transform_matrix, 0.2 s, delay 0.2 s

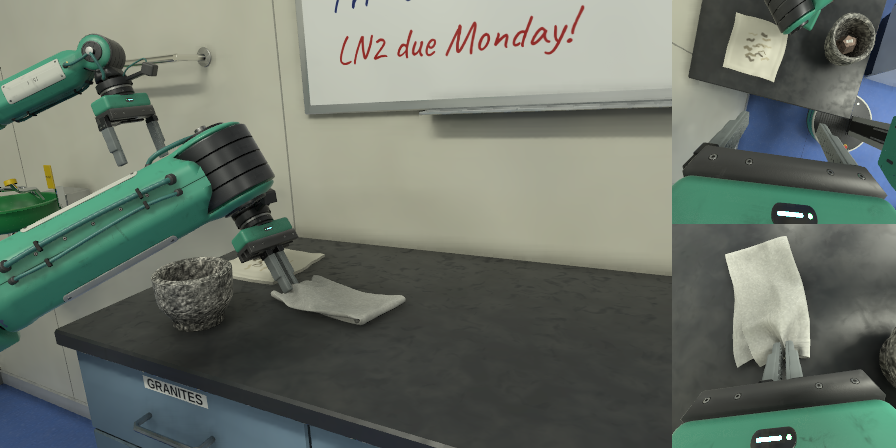R 632 -345 869, -13 -58 -80, -98 22 0, 6. L 619 -17 1106, 2 -31 -95, -100 -8 0, 100. Camera -113 -935 1228, 81 52 -26, 52 -85 -8
right matrix: -0.172 -0.977 -0.129 0.632 -0.786 0.215 -0.579 -0.345 0.594 0.001 -0.805 0.869; gripper: 0.006
left matrix: 0.080 -0.997 0.022 0.619 -0.947 -0.082 -0.312 -0.017 0.313 0.004 -0.950 1.106; gripper: 0.100

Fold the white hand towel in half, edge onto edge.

right matrix: -0.171 -0.977 -0.129 0.631 -0.803 0.214 -0.556 -0.362 0.570 0.008 -0.821 0.889; gripper: 0.004
left matrix: 0.080 -0.997 0.021 0.620 -0.947 -0.082 -0.311 -0.018 0.312 0.004 -0.950 1.105
